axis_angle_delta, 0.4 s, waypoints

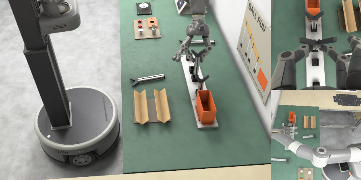R 698 -406 144, -15 -60 -79, -98 22 2, 13, tips 0 -19 175, 30 95 176, 0 18 177, -30 108 171. Camera 234 -1493 1068, 10 71 -70, 98 -18 -5

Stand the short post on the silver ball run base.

position: 0.1 0.0 -1.2; rotation: 0.95 0.30 0.09 0.1; gripper: 0.0; thumb: 0.0 2.0 -0.9; index: 0.0 0.1 0.0; middle: 0.0 -3.1 -1.5; ring: 0.0 0.0 -0.1
